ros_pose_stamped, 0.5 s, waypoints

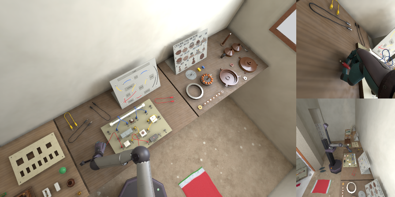R 562 201 -2, -1 -14 -99, 100 -6 0, 8, tips 17 31 106, 18 63 108, 7 43 74, -10 40 66, -21 39 60. Base. Camera 355 14 1323, 35 -20 -91, -31 -95 9
pose: {position: {x: 0.5620, y: 0.2011, z: -0.0016}, orientation: {x: 0.727, y: 0.683, z: -0.052, w: 0.049}}
gripper: {position: 0.0078}
thumb: {thumb_x: 0.0174, thumb_y: 0.0305, thumb_z: 0.1062}
index: {index_x: 0.0178, index_y: 0.0631, index_z: 0.1082}
middle: {middle_x: 0.0066, middle_y: 0.0435, middle_z: 0.0740}
ring: {ring_x: -0.0100, ring_y: 0.0400, ring_z: 0.0657}
little: {little_x: -0.0214, little_y: 0.0388, little_z: 0.0598}
base: {forward: 0.0000, left: 0.0000, turn_left: 0.000}

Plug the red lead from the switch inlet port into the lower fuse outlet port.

pose: {position: {x: 0.5609, y: 0.2073, z: -0.0016}, orientation: {x: 0.715, y: 0.672, z: 0.139, w: -0.134}}
gripper: {position: 0.0074}
thumb: {thumb_x: 0.0174, thumb_y: 0.0305, thumb_z: 0.1058}
index: {index_x: 0.0173, index_y: 0.0625, index_z: 0.1080}
middle: {middle_x: 0.0065, middle_y: 0.0433, middle_z: 0.0734}
ring: {ring_x: -0.0101, ring_y: 0.0399, ring_z: 0.0657}
little: {little_x: -0.0207, little_y: 0.0386, little_z: 0.0595}
base: {forward: 0.0001, left: -0.0001, turn_left: 0.000}
